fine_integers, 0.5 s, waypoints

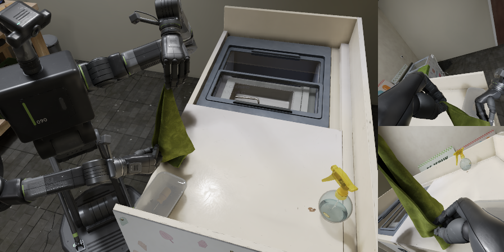R 374 281 106, -64 65 -42, 71 70 0, 0, tips 15 42 125, 27 50 126, 4 48 126, -13 47 122, -28 49 109. L 375 357 357, 21 -23 -95, -94 21 -25, 0, tips 13 -39 125, 17 -51 126, 4 -49 125, -13 -47 122, -28 -49 109. Camera 1079 104 919, -65 28 -70, 45 89 -5
37355,28089,10599,-7878,-18784,-5024,0,1548,4152,12499,2678,4982,12558,381,4845,12577,-1252,4657,12203,-2757,4915,10923,37481,35657,35703,-19020,24251,-4834,0,1286,-3916,12497,1708,-5142,12566,434,-4918,12527,-1273,-4684,12164,-2768,-4876,10930

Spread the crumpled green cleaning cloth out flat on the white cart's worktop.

34417,31761,17305,-8827,-17915,-5593,0,1749,6510,11480,1985,3634,11969,461,4160,12224,-1252,4650,12203,-2747,4911,10923,36404,44870,34796,-19041,23954,-4181,0,1755,-6392,11463,1976,-3508,11889,480,-4292,12220,-1273,-4679,12165,-2761,-4872,10930
